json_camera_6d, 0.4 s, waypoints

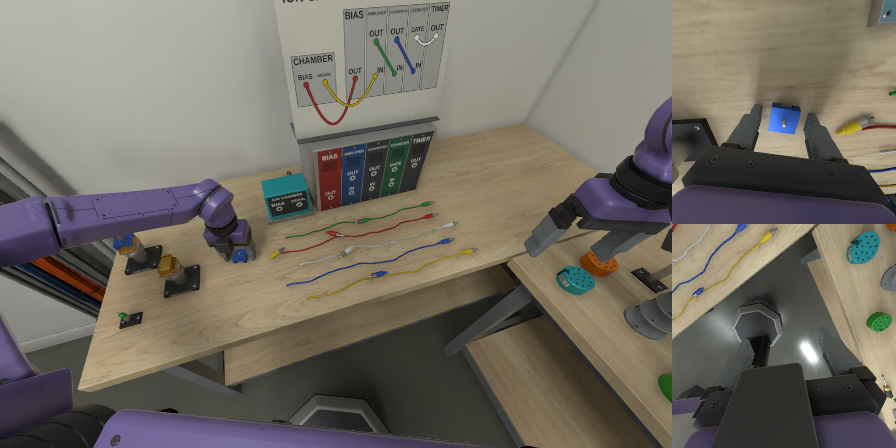R 367 38 400, 0 64 77, 100 6 -5, 94. L -263 85 694, 1 64 77, 100 -4 3, 60. Base. Camera 603, 0 -64 -77
{"right": {"position": [0.367, 0.038, 0.400], "rotation": [0.080, -0.766, 0.637, 0.997, 0.061, -0.052], "gripper": 0.094}, "left": {"position": [-0.263, 0.085, 0.694], "rotation": [-0.047, -0.766, 0.641, 0.999, -0.041, 0.025], "gripper": 0.060}, "base": [0.000, 0.000, 0.000]}

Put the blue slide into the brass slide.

{"right": {"position": [0.367, 0.038, 0.400], "rotation": [0.080, -0.766, 0.637, 0.997, 0.061, -0.052], "gripper": 0.094}, "left": {"position": [-0.263, 0.084, 0.694], "rotation": [-0.047, -0.766, 0.641, 0.999, -0.041, 0.025], "gripper": 0.025}, "base": [0.000, 0.000, 0.000]}
